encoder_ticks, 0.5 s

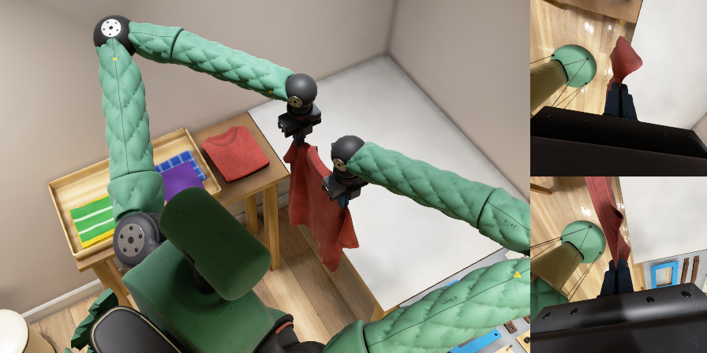R joints 122 32 -106 130 112 -76 22, 515 -15 360, 0 -1 -100, 93 -36 0, 3. L joints 126 52 -116 127 -71 80 -42, 597 204 361, 0 0 -100, 94 -35 0, 3. Torso joints 697. Base. Camera -186 -426 1620, 41 40 -82, 67 -75 -4
3431,2417,846,3531,3317,1189,2301,3,3480,2642,732,3492,1239,2962,1569,3,697,0,0,2048

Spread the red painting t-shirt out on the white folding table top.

3394,2414,815,3538,3259,1214,2314,4,3443,2634,706,3495,1191,2924,1578,1,698,0,0,2048
